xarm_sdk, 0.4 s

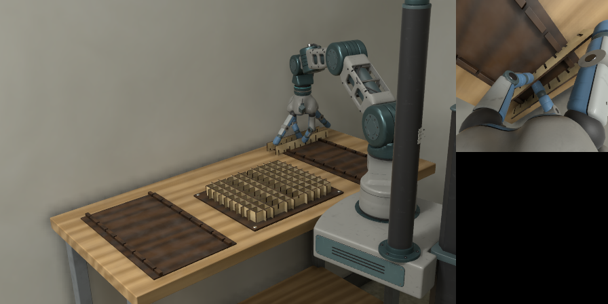R 594 -375 32, 0 0 -100, 99 -17 0, 2, tips 0 -8 158, 124 0 138, 0 12 158, -124 0 139. Base. Camera -581 1227 776, 64 -67 -37, -73 -68 -4
arm.set_servo_cartesian([594.4, -374.9, 31.6, -180.0, 0.2, 80.2])
arm.set_gripper_position(9)
arm.move_thumb(0.0, -8.4, 158.1)
arm.move_index(124.0, 0.0, 138.1)
arm.move_middle(0.0, 12.3, 157.7)
arm.move_ring(-123.6, 0.0, 138.5)
base.move(0.0, 0.0, 0.0)

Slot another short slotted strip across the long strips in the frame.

arm.set_servo_cartesian([593.9, -374.7, 60.2, -180.0, 0.2, 80.2])
arm.set_gripper_position(0)
arm.move_thumb(0.0, 19.7, 136.1)
arm.move_index(117.3, 0.0, 143.9)
arm.move_middle(0.0, -28.2, 122.9)
arm.move_ring(-117.0, 0.0, 144.2)
